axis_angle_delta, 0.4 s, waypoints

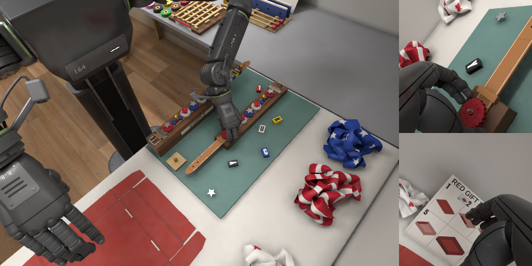R 572 -221 401, 0 0 -100, 100 0 0, 81, tips 13 -10 103, 18 89 104, 3 89 105, -11 90 102, -24 88 86. L 464 183 51, 0 0 -100, -96 29 0, 40, tips 13 -13 104, 20 -65 105, 5 -65 105, -8 -34 51, -18 -33 45. Base. Camera 772 -135 723, -46 31 -83, 67 74 -9

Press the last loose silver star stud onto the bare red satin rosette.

right position: 0.0 0.0 0.0
left position: 1.3 -2.2 2.8; rotation: -0.01 0.01 1.00 5.2; gripper: 4.0; thumb: 0.0 0.0 0.0; index: 0.0 0.0 0.0; middle: 0.0 -0.1 0.0; ring: 0.0 0.0 0.3; little: 0.0 0.0 0.2
base: 0.0 0.0 0.0
